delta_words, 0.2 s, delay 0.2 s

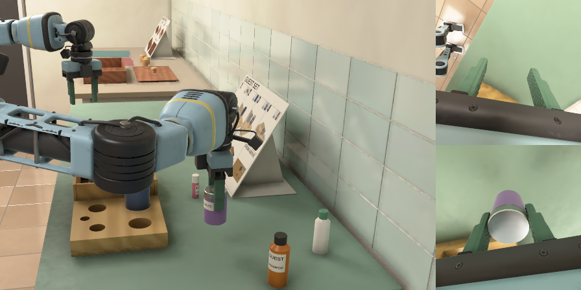R 7 472 1004, 2 100 0, 21 0 -98, 50. L -413 387 1535, -1 100 0, 81 1 59, 61. Base. Camera 1391, 1 33 95, 100 -2 0

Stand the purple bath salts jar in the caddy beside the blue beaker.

R left 96 up 30 away 15 tipaway 0 close 10 L right 0 B500500500
